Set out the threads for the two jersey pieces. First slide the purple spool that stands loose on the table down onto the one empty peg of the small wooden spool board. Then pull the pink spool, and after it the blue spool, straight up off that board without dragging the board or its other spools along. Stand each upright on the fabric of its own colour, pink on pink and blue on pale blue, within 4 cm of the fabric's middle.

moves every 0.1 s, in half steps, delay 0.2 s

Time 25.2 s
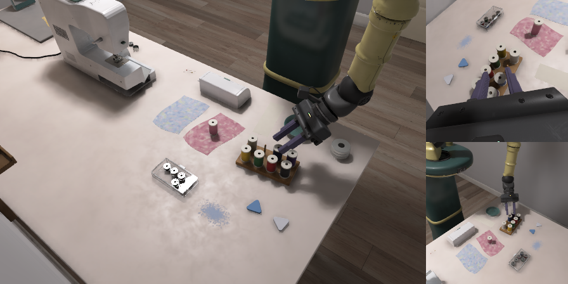C549 R536671397427566486482501598035e580553406

R500518502
R502512500
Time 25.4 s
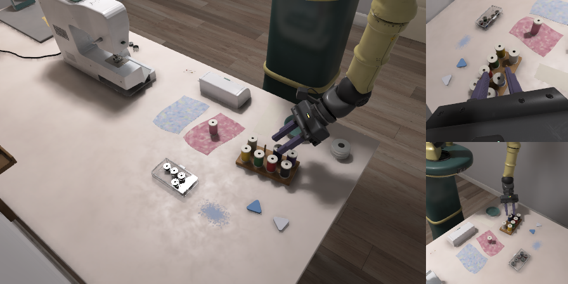C549 R535673398427566486482501598035e579555406

hold
R502500500
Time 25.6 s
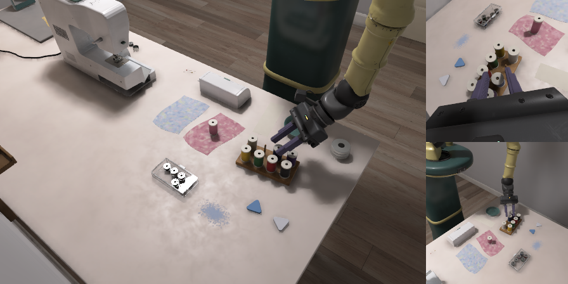C549 R535675398427566486482501598035e579556406

R502500500500500500486
hold
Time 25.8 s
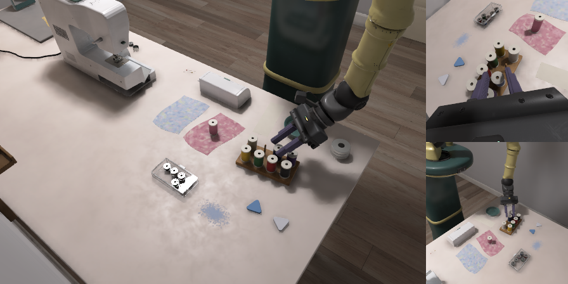C549 R535675398427566486482501598035e579556406

hold
hold
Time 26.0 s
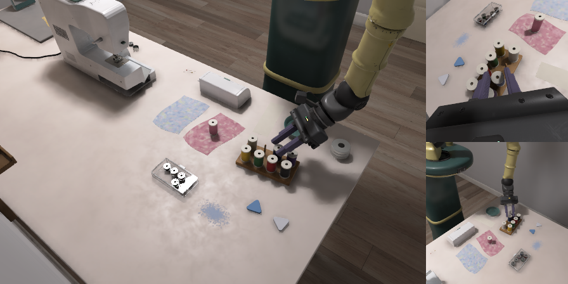C549 R536675398426566486482501598027e580556406

hold
R500500502500500500494
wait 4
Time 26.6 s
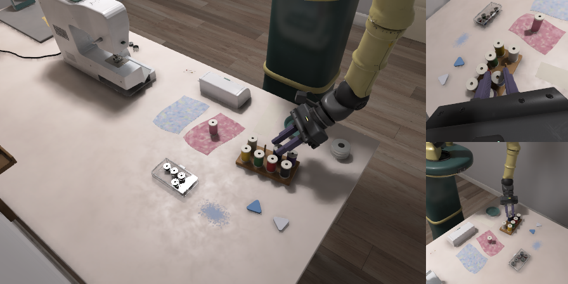C549 R536675398426566486482501598027e580557406

hold
R502500500
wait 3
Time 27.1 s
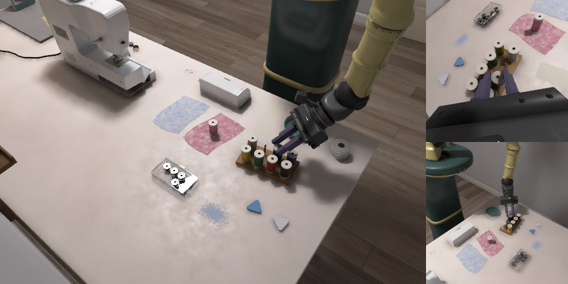C549 R536675398426566486482501598027e580557406

R500496502
R500482502e494482498
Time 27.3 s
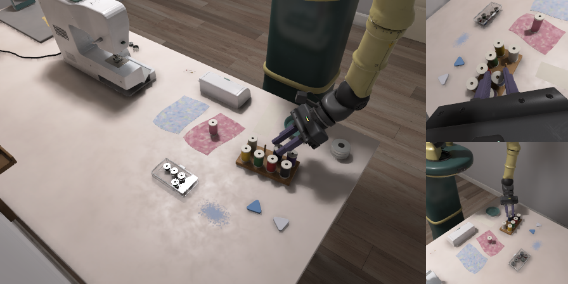C549 R536675398426566486482501598027e580557406

R500464500e496464498
R500454498e500456500
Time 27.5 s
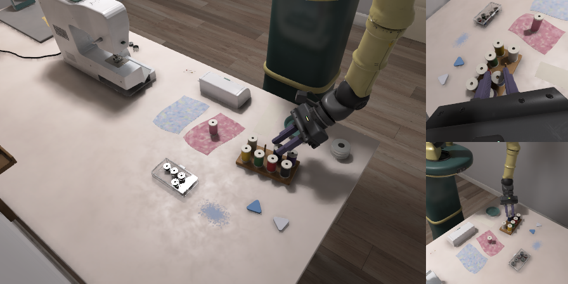C549 R536675399427566486482501598027e579555406

R500454500e502456500
R500462500e500462500
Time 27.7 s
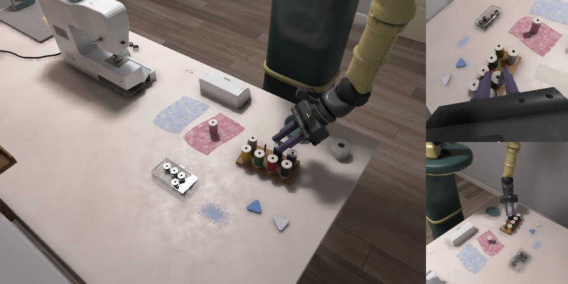C549 R536670398427566486482501598027e579550406

R500476500e500476500
hold
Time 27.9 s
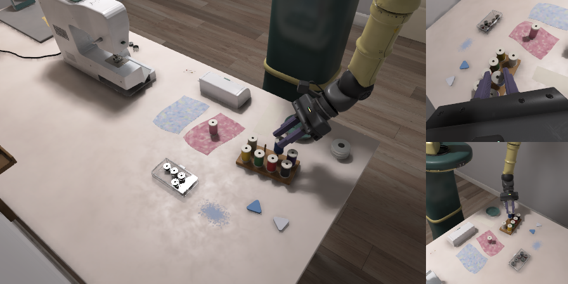C549 R536665398427566486482501598027e579546406

hold
hold
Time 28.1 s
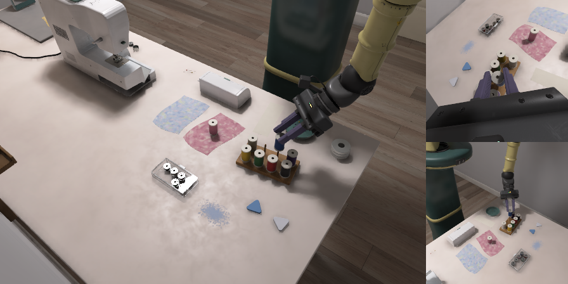C549 R536664398427566486482501598027e579545406

hold
R498486502
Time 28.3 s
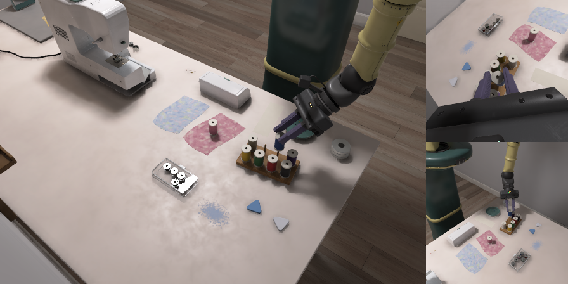C549 R536664398427566486482501598027e579545406

R496476506
R481472517
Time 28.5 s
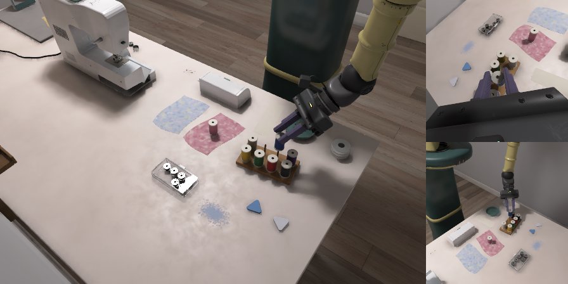C549 R536663398427566486482501598027e579544406

R462478530
R439486544500502500500
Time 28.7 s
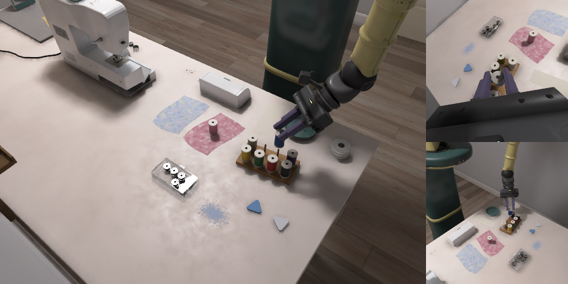C549 R534660400426566486482501598027e579541406

R424496558
R416500565500502500500
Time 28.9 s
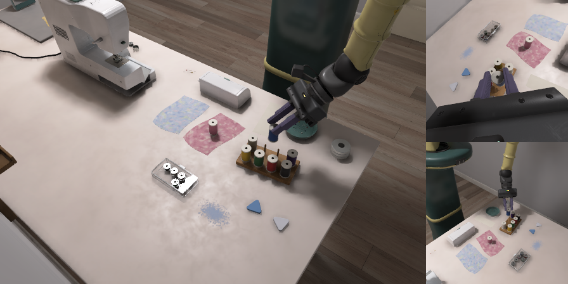C549 R528658404426566486483501598027e576540406

R416502565500502500500
R418502561
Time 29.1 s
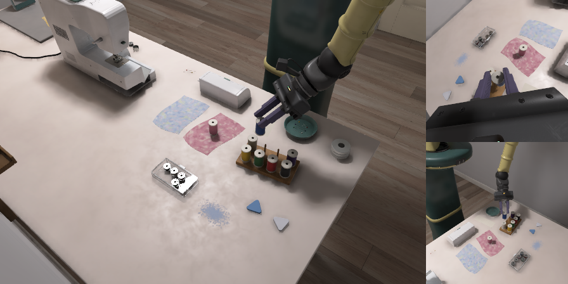C549 R519658411426566487483501599027e571541405

R418502561500502500500
R420502563
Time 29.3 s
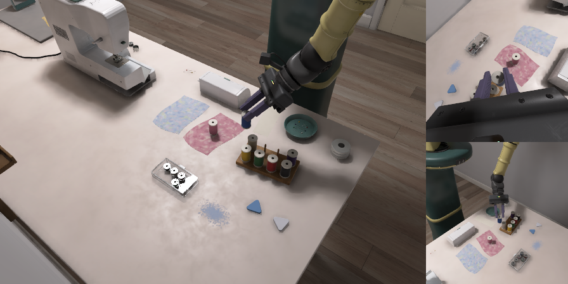C549 R510659418426566487484501599027e564543404

R420500563500502500500
R422500563500504500500
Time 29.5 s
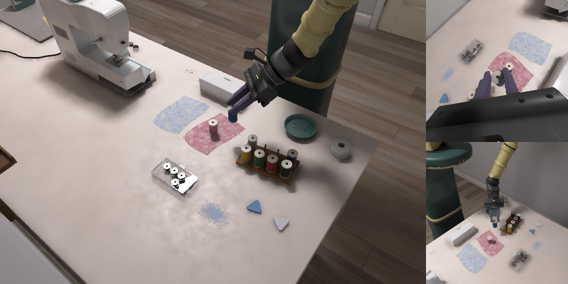C549 R501659424426567488485501599027e555545403

R422500565
R420500565500502502500
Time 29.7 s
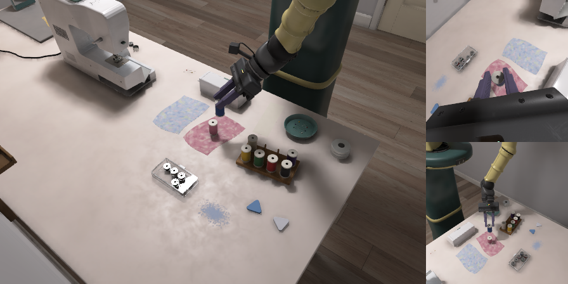C549 R493659431426567489486501599027e546547404

R418506561
R418514559500502500500
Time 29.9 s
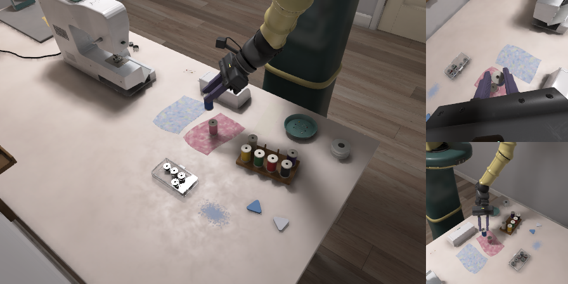C549 R484659438426566489486501599027e536550406

R426526558
R445548545e446560527
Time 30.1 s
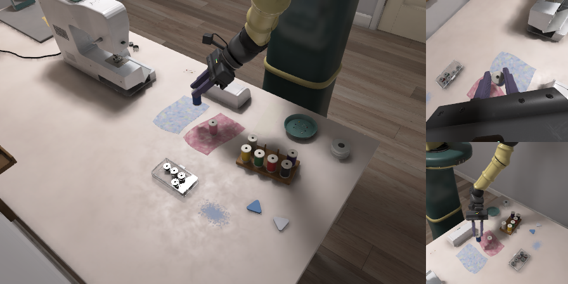C549 R475661444426566490487501599027e526553409

R464566528
R483564513
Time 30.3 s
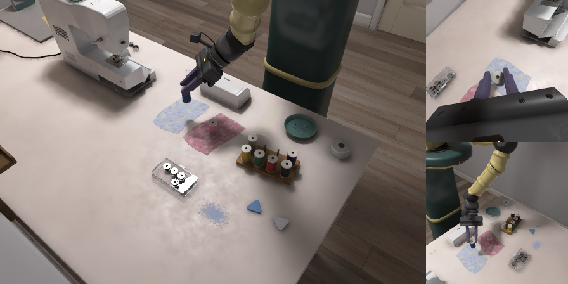C549 R469665450426567490487501599027e519559412

R498550504
R502532500
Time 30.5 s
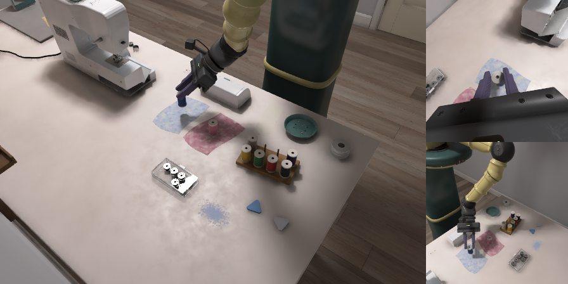C549 R466673451426566490487501599027e517567414

R502520500
hold
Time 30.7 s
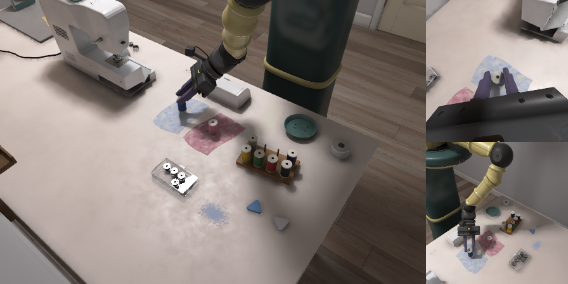C549 R466677451426566490487501599027e518570415

R500502500
hold
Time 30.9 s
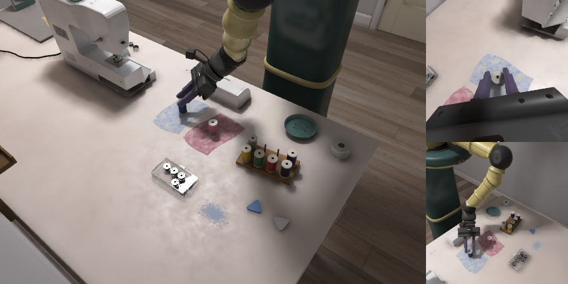C549 R467678451426566490487501599027e517571415

hold
R500500500
R500502500
hold
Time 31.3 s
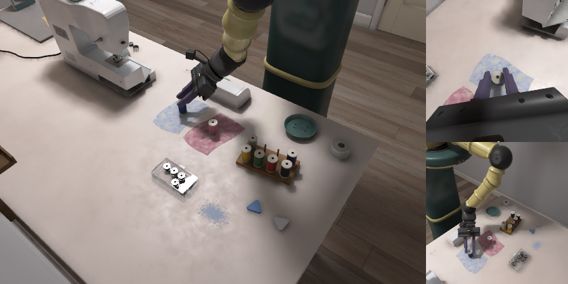C549 R467678451426566490487501599027e517571415

R500500502500500500533
hold
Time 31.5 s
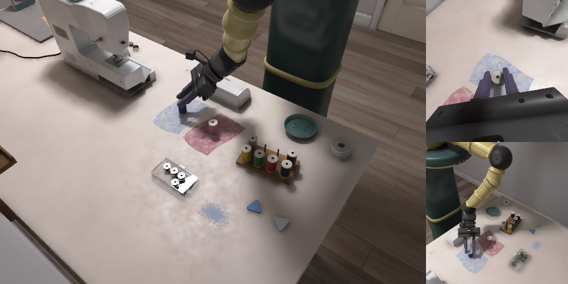C549 R467678451426566490487501599027e517571415

hold
hold
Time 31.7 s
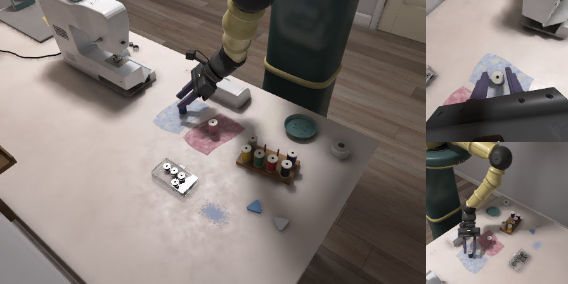C549 R466678451426566490487501599059e517571415

R502498500
R504488500
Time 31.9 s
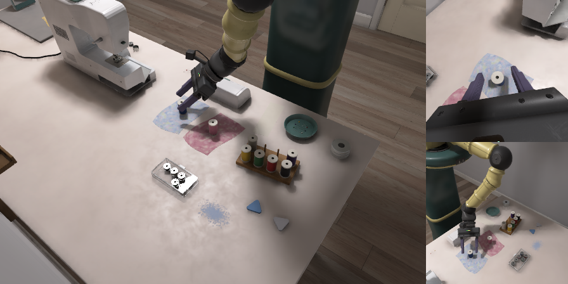C549 R466678451426566490487501599060e517571415

R508472502
R516450501
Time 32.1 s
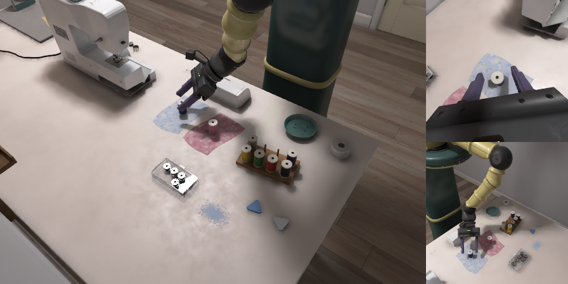C549 R467677452426566490487501599060e517571415

R526430500e519444481
R540424502
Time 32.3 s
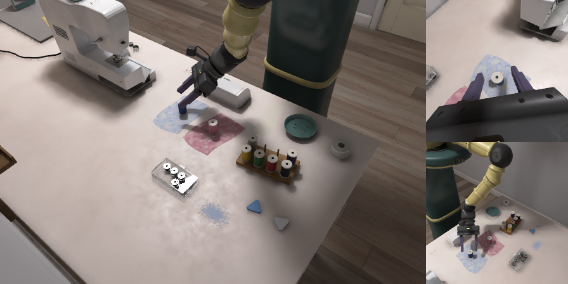C549 R468673452426566490487501599060e518567414

R546432505
R536450506
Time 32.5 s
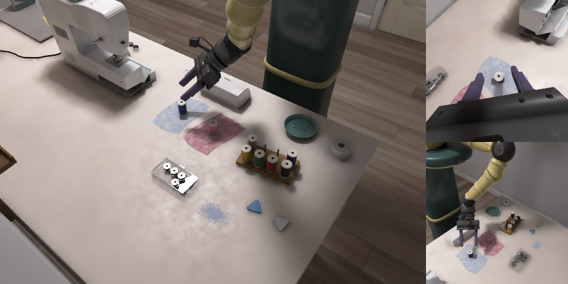C549 R473664452426566490487501599060e521560412

R522468503
hold
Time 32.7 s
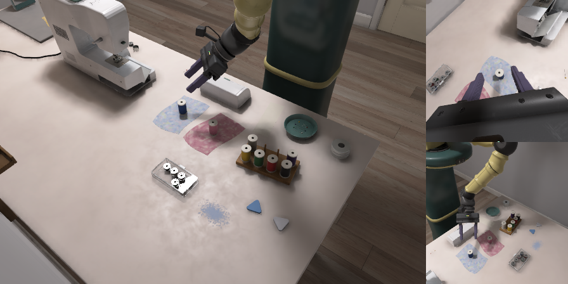C549 R477658452426566490487501599060e523555410

R502496502
hold
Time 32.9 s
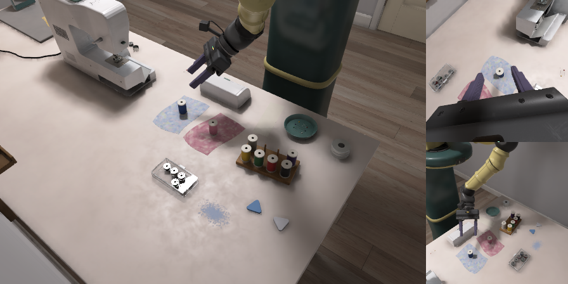C549 R478657453426566490487501599060e524554410

hold
hold
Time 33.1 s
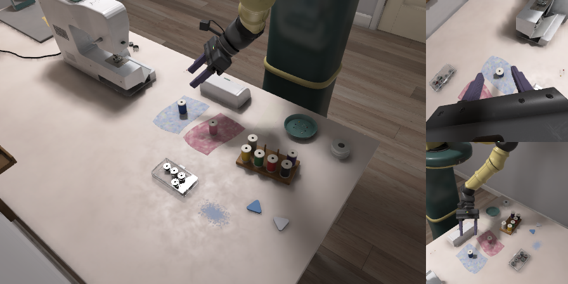C549 R478657453426566490487501599060e524554410

hold
hold
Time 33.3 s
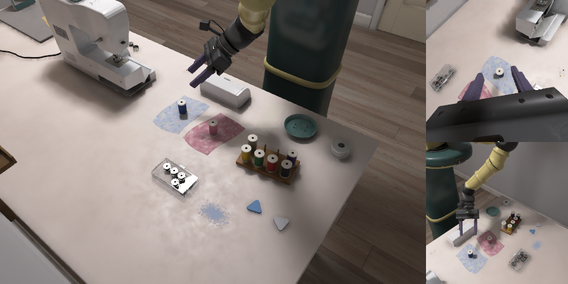C549 R478657453426566490487501599060e524554410

hold
hold
